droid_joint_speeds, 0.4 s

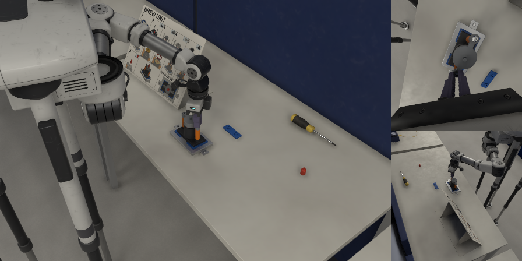R joints -87 101 98 138 88 76 166, 547 105 111, 0 0 -100, 59 81 0, 10. Torso joints 672. Base. Camera 202 -870 988, 25 71 -66, 95 -33 0

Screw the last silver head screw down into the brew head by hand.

[0.00, 0.00, 0.00, 0.00, -0.01, 0.00, 0.01, 0.78, 0.000, 0.000, 0.000, 0.000]
